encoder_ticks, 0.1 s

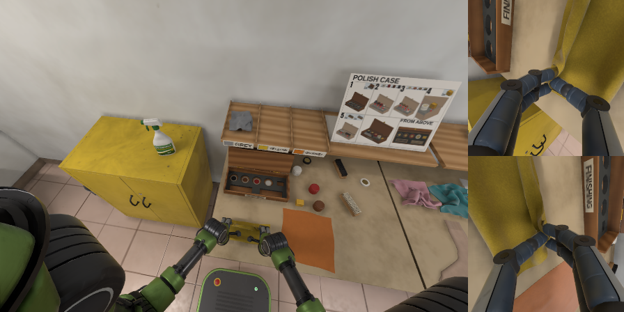R joints -27 -21 93 7 -66 27, 375 -92 845, 68 9 -73, 73 -12 67, 0, tips 0 -6 146, 12 4 148, -12 5 147. L joints -27 -18 92 7 -67 27, 390 82 846, 68 -10 -73, -74 -12 -67, 0, tips 0 15 144, 12 3 145, -12 2 145. Torso joints 814. Base. Camera 104 11 1811, 59 9 -80, 14 -99 0
1738,1813,3111,2126,1294,2352,0,0,-6,146,12,4,148,-12,5,147,1736,1840,3094,2128,1281,2350,0,0,15,144,12,3,145,-12,2,145,814,0,0,2048

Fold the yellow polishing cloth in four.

1759,1838,3099,2164,1228,2369,0,0,5,142,12,-5,144,-12,-4,144,1752,1867,3079,2163,1218,2371,0,0,8,142,12,8,143,-12,6,143,814,0,0,2048
